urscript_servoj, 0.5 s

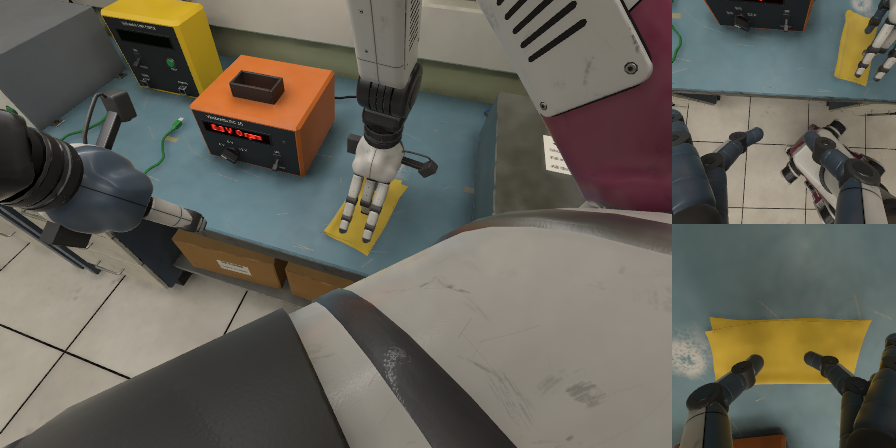R joints 134 -14 -16 118 -124 24 -3, 444 -278 39, 0 -1 -100, -63 78 -1, 44, tips 0 -32 145, 23 102 129, 0 30 147, -23 99 132. L joints 111 39 81 133 82 65 -39, 427 46 192, 30 -32 -90, -72 -69 1, 45, tips 0 32 145, 23 -103 129, 0 -31 147, -23 -100 131. Torso joints 233. Camera 125 -33 505, 52 -26 -82, -45 -89 0
servoj([2.3372, -0.2382, -0.2759, 2.0677, -2.1667, 0.4253, -0.0441]) # right
rq_move(166) # right
set_thumb([0.000, -0.032, 0.145]) # right
set_index([0.023, 0.102, 0.129]) # right
set_middle([0.000, 0.030, 0.147]) # right
set_ring([-0.023, 0.099, 0.132]) # right
servoj([1.9338, 0.6877, 1.4136, 2.3166, 1.4320, 1.1326, -0.6828]) # left
rq_move(165) # left
set_thumb([0.000, 0.032, 0.145]) # left
set_index([0.023, -0.103, 0.129]) # left
set_middle([0.000, -0.031, 0.147]) # left
set_ring([-0.023, -0.100, 0.131]) # left
set_torso([0.233])

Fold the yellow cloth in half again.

servoj([2.3346, -0.2472, -0.2642, 2.0723, -2.1401, 0.4182, -0.0142]) # right
rq_move(165) # right
set_middle([0.000, 0.031, 0.147]) # right
set_ring([-0.023, 0.103, 0.128]) # right
rq_move(164) # left
set_index([0.023, -0.102, 0.130]) # left
set_ring([-0.023, -0.103, 0.128]) # left
